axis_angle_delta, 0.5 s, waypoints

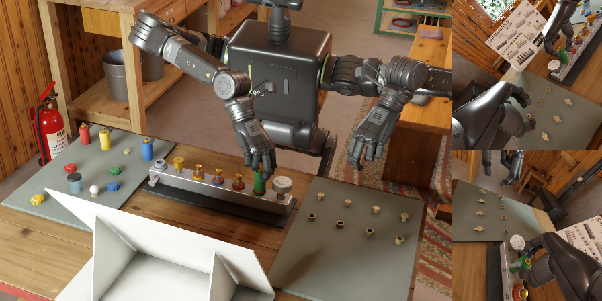R 508 109 112, 2 4 -100, 61 79 4, 21, tips 15 28 123, 23 63 125, 6 64 125, -10 43 56, -22 42 50. L 440 336 162, 0 0 -100, -93 38 0, 29, tips 15 -25 124, 23 -68 125, 6 -69 125, -10 -40 66, -22 -39 60. Base. Camera 1540 442 896, -77 -32 -56, -38 92 0

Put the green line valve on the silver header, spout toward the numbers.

right position: 0.0 0.0 0.0; gripper: 2.7; thumb: 0.0 -0.4 0.0; index: 0.0 0.4 0.0; middle: 0.0 0.4 0.0; ring: 0.0 0.0 0.1; little: 0.0 0.0 0.0
left position: 0.0 0.0 0.0; gripper: 2.8; thumb: 0.0 0.0 0.0; middle: 0.0 0.0 0.0; ring: 0.0 0.0 0.0; little: 0.0 0.0 0.0
